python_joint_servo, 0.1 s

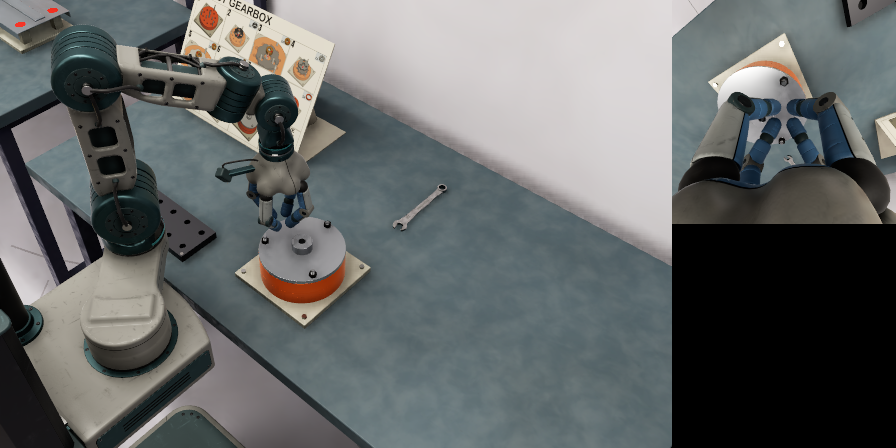R joints -46 79 -8 128 0 61 -51, 398 -26 995, 0 0 -100, 95 30 0, 18, tips 0 -19 157, 19 0 157, 0 19 157, -19 0 157. Torso joints 590. Base. Camera -242 -740 1966, 52 46 -72, 67 -74 0
arm.servo_j([-0.801, 1.381, -0.139, 2.226, -0.003, 1.059, -0.882])
arm.gripper.move(0.018)
arm.move_thumb(0.000, -0.019, 0.157)
arm.move_index(0.019, 0.000, 0.157)
arm.move_middle(0.000, 0.019, 0.157)
arm.move_ring(-0.019, 0.000, 0.157)
torso.move(0.590)
base.move(0.000, 0.000, 0.000)

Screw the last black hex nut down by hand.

arm.servo_j([-0.746, 1.306, -0.092, 2.187, 0.002, 1.043, -1.288])
arm.gripper.move(0.019)
